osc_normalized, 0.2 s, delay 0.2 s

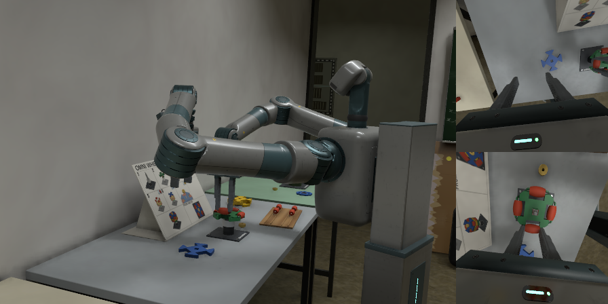R 473 167 121, 0 0 -100, -94 -34 0, 39. L 400 444 263, 0 0 -100, 34 -94 0, 75. Base. Camera -627 1360 540, 67 -73 -13, -73 -68 4

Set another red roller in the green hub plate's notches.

[0.002, -0.004, -0.038, 0.000, 0.000, 0.000, 0.54, 0.000, 0.000, 0.000, 0.000, 0.000, 0.000, -0.17, 0.000, 0.000, 0.000]
